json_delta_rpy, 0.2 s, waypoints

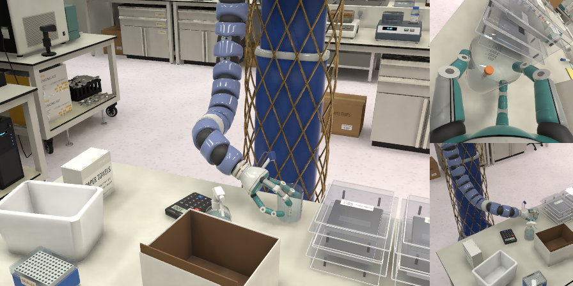R 750 212 68, 15 89 -42, 99 -17 0, 67, tips 0 -66 151, 23 18 149, -23 18 149. Camera 1831 458 774, -83 -36 -42, -39 92 -1

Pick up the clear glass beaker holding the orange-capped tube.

{"arm": {"position": {"x": 2.7, "y": -5.5, "z": 47.4}, "rotation": {"roll": 0.1, "pitch": 0.1, "yaw": 0.0}, "grip": 0.36, "thumb": {"thumb_x": 0.0, "thumb_y": 13.2, "thumb_z": 1.8}, "index": {"index_x": -4.7, "index_y": -8.5, "index_z": -2.3}, "middle": {"middle_x": 4.8, "middle_y": -8.2, "middle_z": -1.9}}}
